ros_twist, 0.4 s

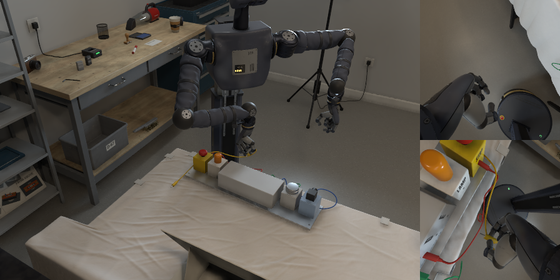R 335 -33 57, 57 30 -77, -64 -42 -64, 0, tips 17 36 105, 19 56 107, 7 45 63, -10 43 56, -22 42 51. L 304 343 123, -30 -55 -78, -48 -62 62, 11, tips 17 -29 106, 17 -66 108, 6 -43 74, -10 -40 66, -22 -39 60. Base. Camera 1637 -622 1081, -80 24 -55, 29 96 0

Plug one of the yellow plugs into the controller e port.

right_twist: {linear: {x: 0.077, y: -0.093, z: -0.001}, angular: {x: -0.03, y: -0.01, z: 0.03}}
right_gripper: {position: 0.000}
right_thumb: {thumb_x: 0.000, thumb_y: 0.000, thumb_z: 0.000}
right_index: {index_x: 0.000, index_y: 0.000, index_z: 0.000}
right_middle: {middle_x: 0.000, middle_y: 0.000, middle_z: 0.000}
right_ring: {ring_x: 0.000, ring_y: 0.000, ring_z: 0.000}
right_little: {little_x: 0.000, little_y: 0.000, little_z: 0.000}
left_twist: {linear: {x: 0.000, y: 0.000, z: 0.000}, angular: {x: 0.00, y: 0.00, z: 0.00}}
left_gripper: {position: 0.011}
left_thumb: {thumb_x: 0.000, thumb_y: 0.000, thumb_z: 0.000}
left_index: {index_x: 0.000, index_y: 0.000, index_z: 0.000}
left_middle: {middle_x: 0.000, middle_y: 0.000, middle_z: 0.000}
left_ring: {ring_x: 0.000, ring_y: 0.000, ring_z: 0.000}
left_little: {little_x: 0.000, little_y: 0.000, little_z: 0.000}
cmd_vel: {linear: {x: 0.000, y: 0.000}, angular: {z: 0.000}}
